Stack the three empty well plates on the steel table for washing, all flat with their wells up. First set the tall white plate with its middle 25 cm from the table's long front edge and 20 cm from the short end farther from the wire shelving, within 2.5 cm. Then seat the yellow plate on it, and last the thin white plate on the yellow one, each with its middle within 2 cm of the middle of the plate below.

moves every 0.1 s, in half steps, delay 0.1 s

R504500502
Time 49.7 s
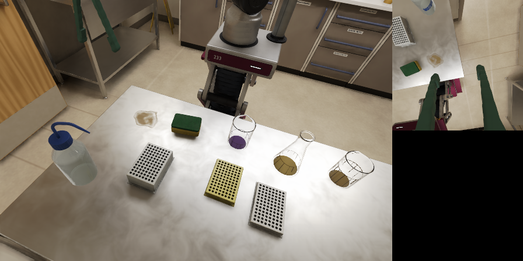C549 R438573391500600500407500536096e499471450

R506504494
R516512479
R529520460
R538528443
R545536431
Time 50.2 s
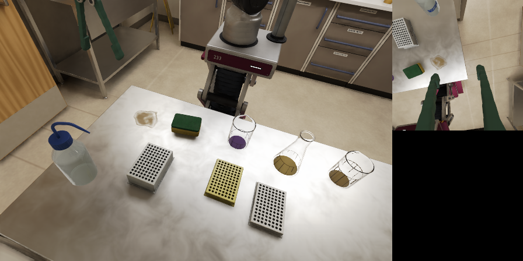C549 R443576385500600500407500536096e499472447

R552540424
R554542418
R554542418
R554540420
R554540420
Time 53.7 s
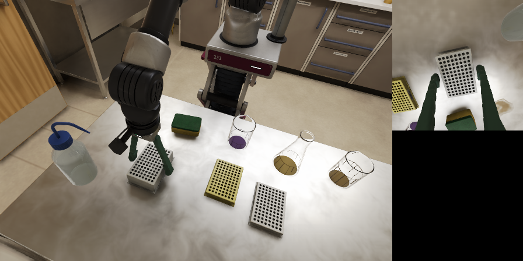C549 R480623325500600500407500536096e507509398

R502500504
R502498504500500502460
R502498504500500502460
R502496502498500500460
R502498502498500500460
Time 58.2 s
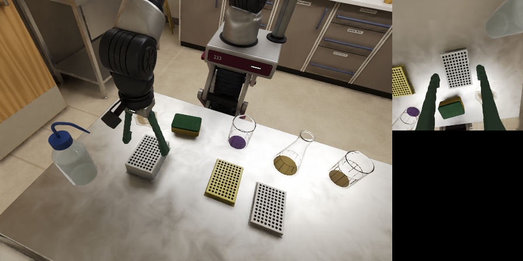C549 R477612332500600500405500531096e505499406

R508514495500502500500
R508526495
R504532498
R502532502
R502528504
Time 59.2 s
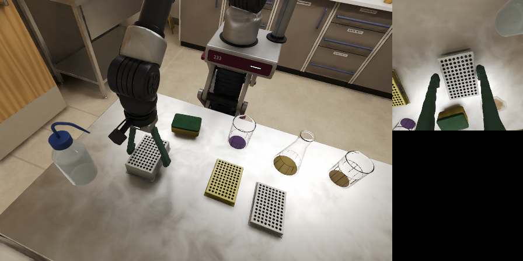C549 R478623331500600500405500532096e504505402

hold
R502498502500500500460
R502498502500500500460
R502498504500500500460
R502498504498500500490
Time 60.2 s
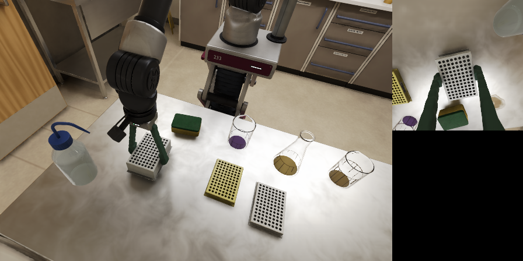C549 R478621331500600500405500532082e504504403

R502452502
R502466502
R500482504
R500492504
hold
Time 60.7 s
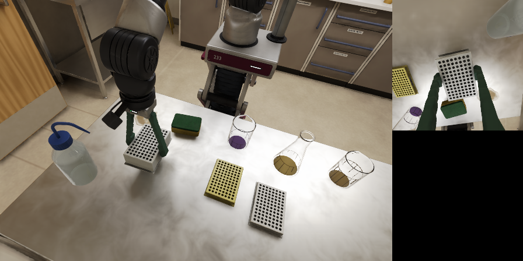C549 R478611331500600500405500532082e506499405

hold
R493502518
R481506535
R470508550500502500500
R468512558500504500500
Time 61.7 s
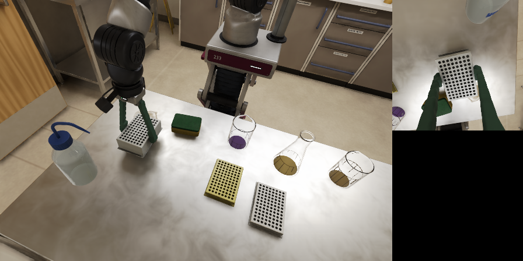C549 R469617347500600500407500536082e499495413

R500510506
R502504504
R502500502
hold
hold
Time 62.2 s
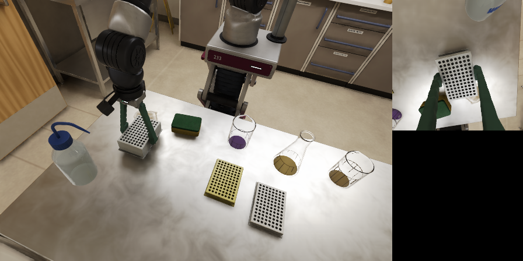C549 R469619347500600500407500536082e498497413

R502510504
R502522504
R502522502
R502512502500500500507
R502504502
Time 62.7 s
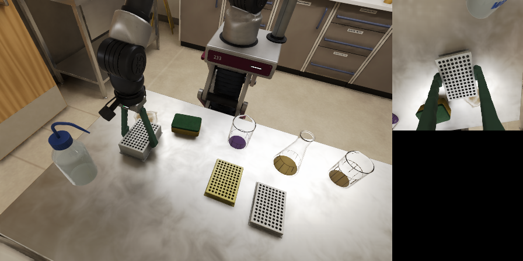C549 R468623347500600500407500536082e498499412

R502506504500500500514
hold
hold
hold
hold
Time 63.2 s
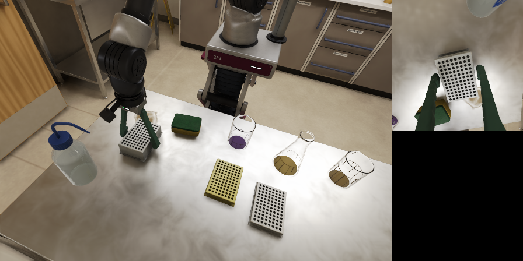C549 R469624347500600500407500536096e497500411

R502498502
hold
hold
hold
R502476504
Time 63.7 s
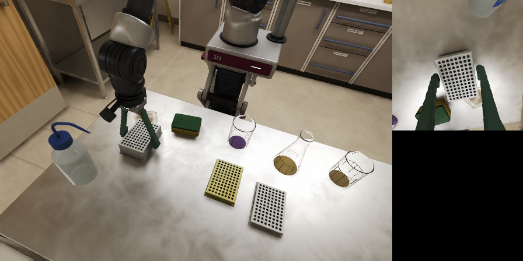C549 R469624347500600500407500536096e498500411

R502454502
R506442500
R514444497
R539458485
R568474473
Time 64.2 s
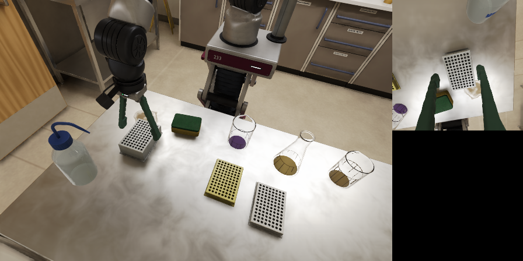C549 R470613347500600500407500536096e500493414

R589490463
R597498457
R602502455
R604504456498500500500
R601506457
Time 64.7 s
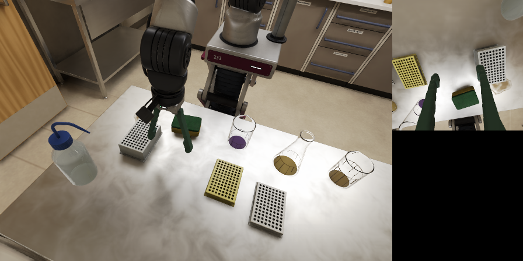C549 R493611336500600501407500536096e513491407

R599508457
R601510457e542554443
R599512459e540558445
R589512463e540558447
R574512469e536558451
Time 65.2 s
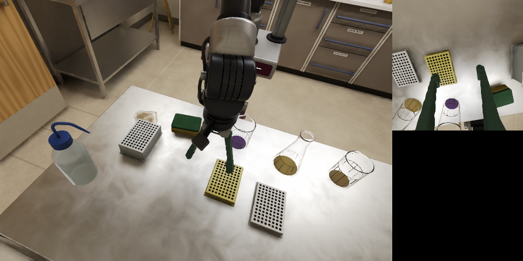C549 R523614322500600500407500536096e527494397

R552512482e521554459
R531514490e511552467
R514512497e500550472
R506510500
R502504502
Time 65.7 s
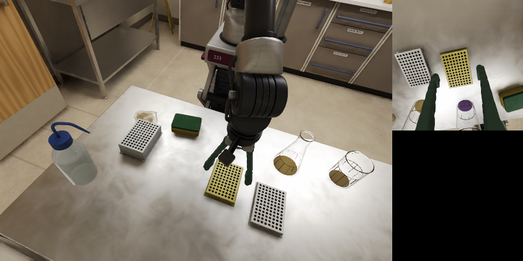C549 R533618317500600500407500536096e534499392

hold
hold
R504514504
R506530504
R506538502500500502500
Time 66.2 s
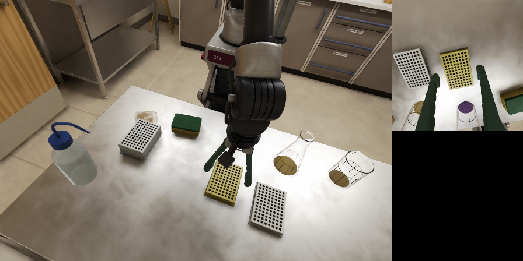C549 R533621318500600500407500536096e534500391

R502534502
R502526504
R502516504
R502510504
hold
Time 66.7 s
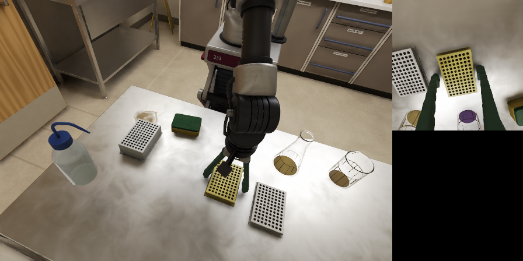C549 R533628317500600500407500536096e534505388

hold
hold
R502500502500500500460
R502500502500500500460
R498500504500500500460
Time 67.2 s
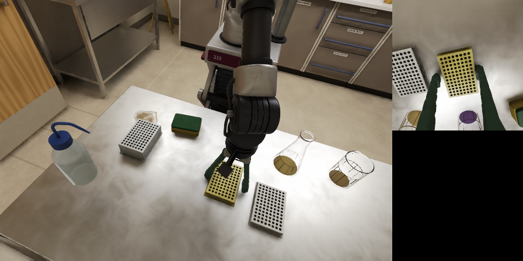C549 R534628317500600500407500536083e534505388

R498504506500500500490
R498498504500500502490
R500486504500500502490
R500468504
R502450504
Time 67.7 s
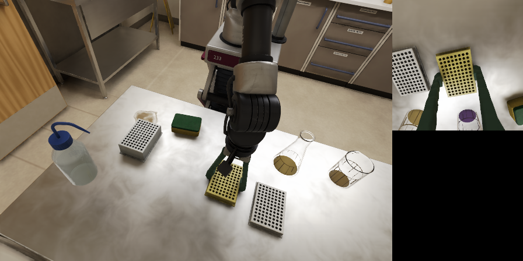C549 R533627317500600500407500536079e534504389

R502448504
R502458502
R502474504
hold
hold
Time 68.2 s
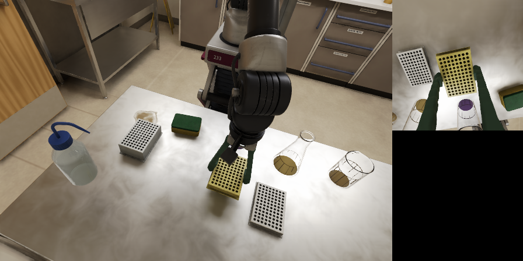C549 R533616317500600500407500536079e535498392

hold
hold
R483494511
R462492521
R441488532
R429486537
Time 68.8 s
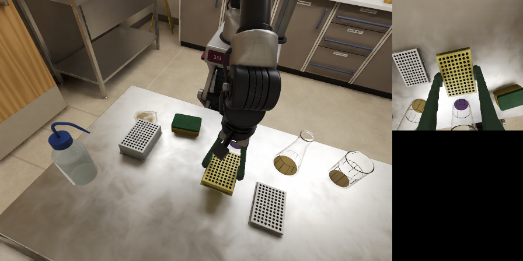C549 R529616319499600500407500536079e533496394

R419484542
R410484545
R406484547
R404484549502498500500e433524513
R406484547e435528513
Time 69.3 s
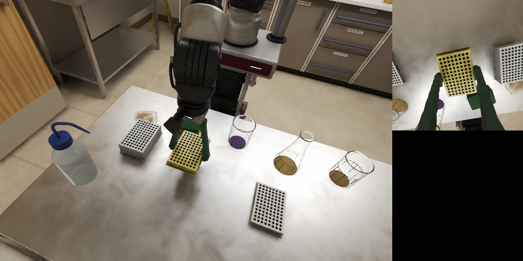C549 R504612332500600499406500535079e520491403

R406486547e441528512
R406492549500500500500e445532510
R408494545
R419500540
R433502535
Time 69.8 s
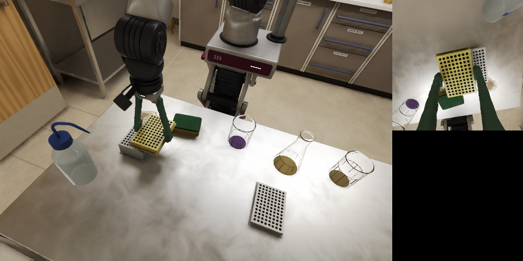C549 R481610343500600500406500535079e506490412

R456506525
R475508516
R489510509
R496510506
hold
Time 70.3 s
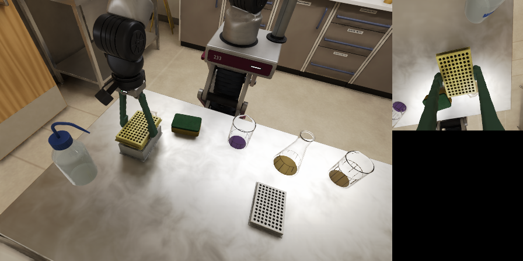C549 R469612348500600500406500535079e500492416

hold
hold
R502510502
R502522502
R502522502498500500500
R502514502498500500506
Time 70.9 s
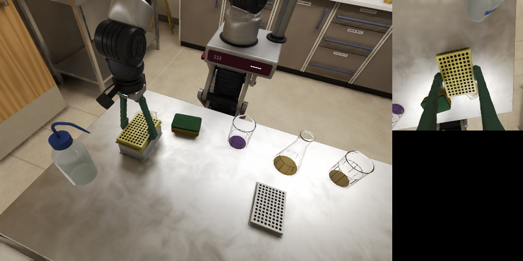C549 R469616348500600500406500535079e499494414

R502506504
R502502504500500500517
hold
hold
hold
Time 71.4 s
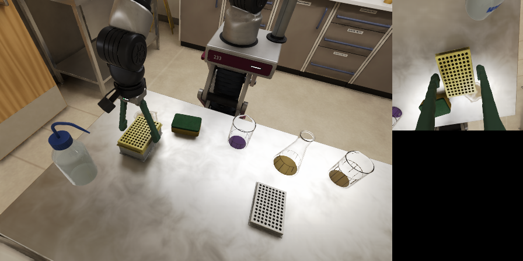C549 R469618348500600499406500535096e499495414

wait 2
R500480502
R502460502
R510452501
R521456494
R546470479
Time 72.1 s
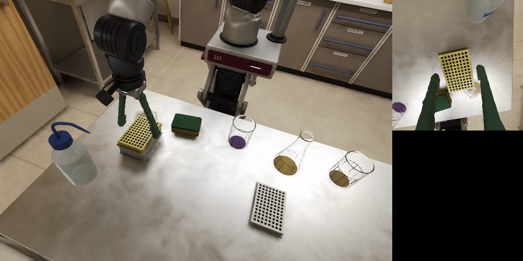C549 R470611348500600499406500535096e501491416

R571484465
R587494458
R592500455
R594504453
R594506453
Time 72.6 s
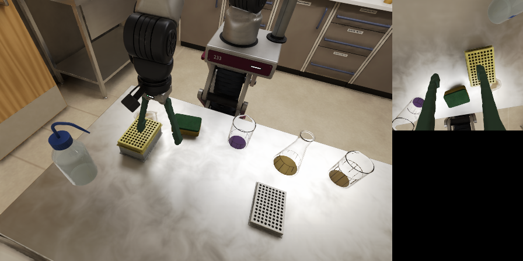C549 R488608338500600500406500535096e511489410

R596506455
R596506455
R596506453e536556443
R594510455
R592510455
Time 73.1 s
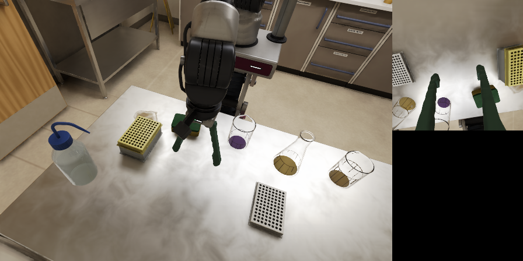C549 R511609326500600500406500535096e524492400

R594510455
R594510455
R596510455
R596510455
R591512459
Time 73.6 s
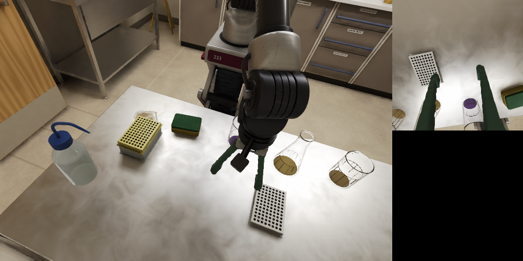C549 R539613311500600500406500535096e538501389

R581514464
R566514471
R546514481
R529512492
R514510497
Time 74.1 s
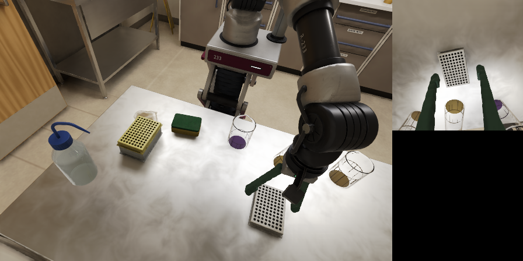C549 R559617300500600500406500535096e551513382

R508508501500500500500
R504506504
hold
hold
hold
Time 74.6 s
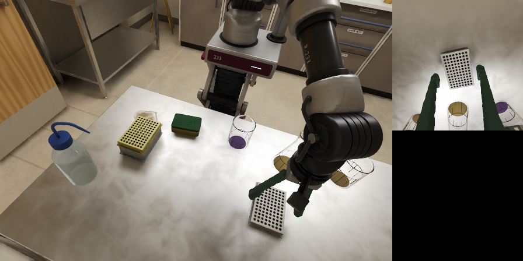C549 R561620299500600501406500535096e552516381

R502510506498502500500
R499524508
R499530508
R502528504
R502522504
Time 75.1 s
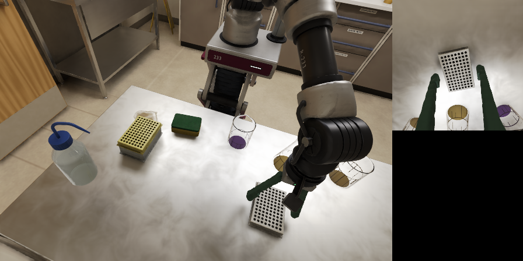C549 R560624300500600500407500536096e552517381

R502514506
R500506506
R502502506
R502500504
hold
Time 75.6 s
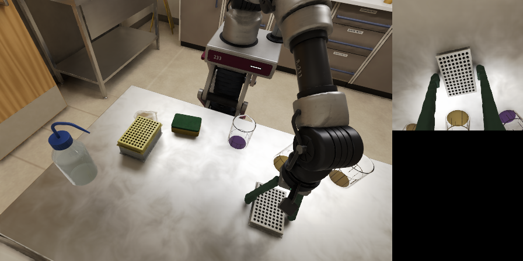C549 R560628300500600500407500536096e552520380

hold
R502498506500500500460
R502498506500500500460
R502498506500500500460
R502500506500500500490
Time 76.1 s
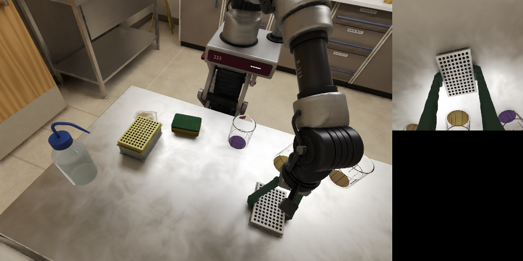C549 R561628300500600500407500536079e552520380

R500496506500500500490
R500486506500500500490
R502472504
R502456504
R502446504
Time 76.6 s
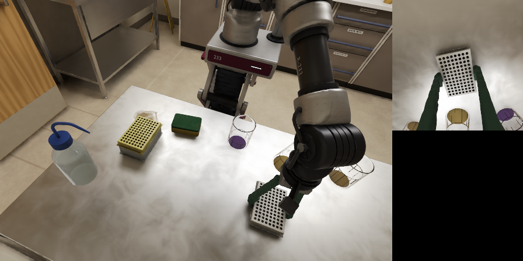C549 R560626300500600500407500536079e552518380

R502452506
R502466506
R502484506
R502492504
hold
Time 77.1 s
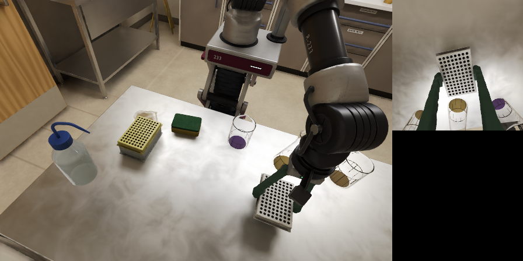C549 R560616300500600500407500536079e552513382

hold
R485496515
R464494523
R445490532
R431488539
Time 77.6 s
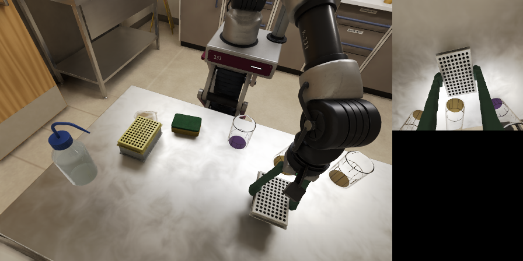C549 R557615302500600500407500536079e550510383

R422486544e441502508
R412486550e435502511
R408484551
R410484551
R414486550
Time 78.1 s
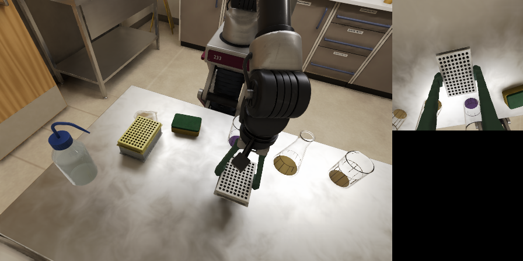C549 R535612313500600500407500536079e535499392

R410486553
R410484551
R410486551
R410486551500498500500
R410488551
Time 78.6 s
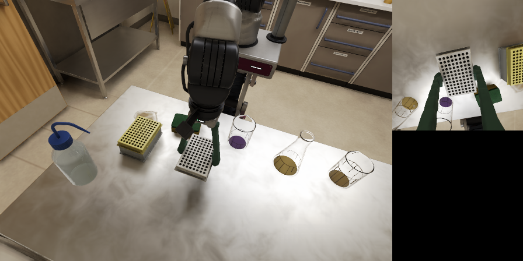C549 R510609326500600500407500536079e522491401

R410488549
R412490550
R412494552
R412496552
R422498544500500502500e450538504
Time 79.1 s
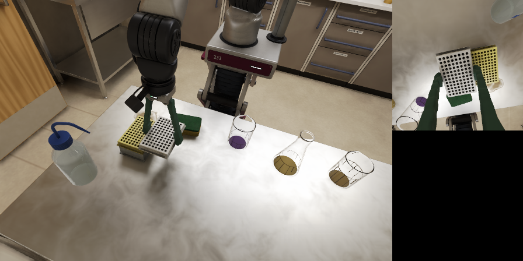C549 R488607338500600500406500535079e510488411

R437502535
R456506527
R475510518
R489510509
R496508506
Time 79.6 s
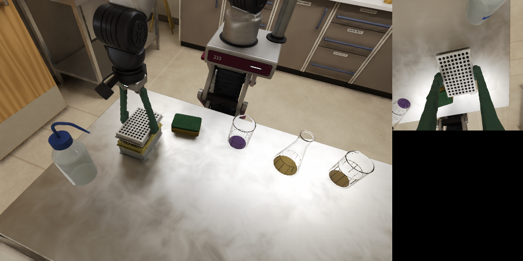C549 R470608348500600500406500535079e501490417

hold
hold
hold
R502510504
R502522504
R500522502
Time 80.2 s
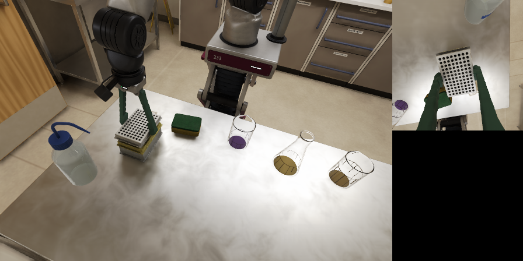C549 R469610348499600500406500535079e501491416

R500514502500500498506
R502506504
R502502504498500500517
hold
R500500502500500500500
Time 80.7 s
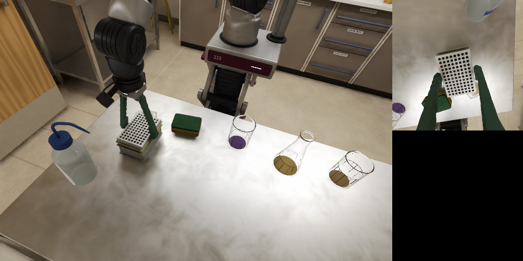C549 R469614348500600499406500535093e500493415

hold
R502498504
hold
hold
hold
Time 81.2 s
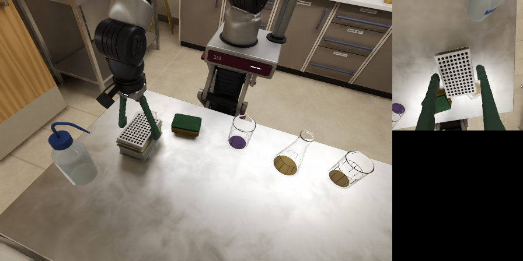C549 R469615348500600500406500535096e499493415

R502480502
R502460502
R502440504
R502430504
R502424502
R502426502
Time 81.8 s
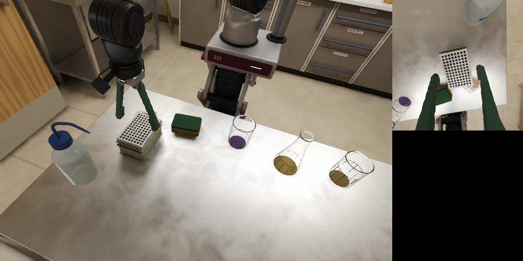C549 R469603348500600499406500535096e502487419

R502440504
R502456504
R500478504
R500492502
hold
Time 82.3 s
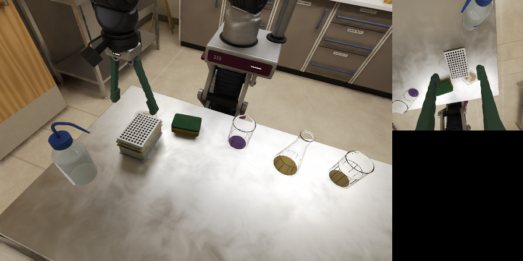C549 R469589349500600499406500535096e505482422

hold
hold
hold
hold
hold
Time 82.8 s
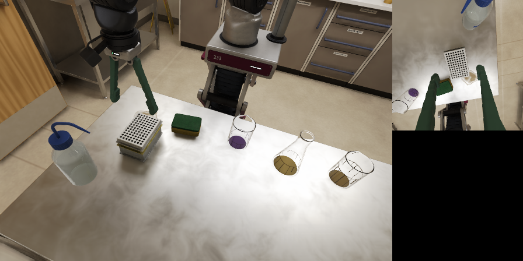C549 R469589348500600500406500535096e505482422

hold
hold
hold
hold
hold
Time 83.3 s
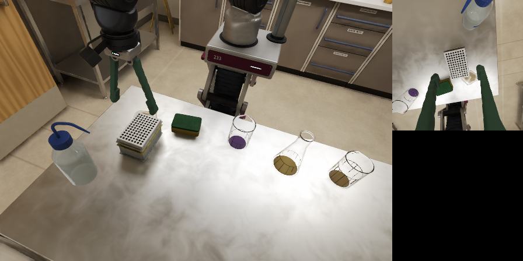C549 R469589348500600500406500535096e505482422

done
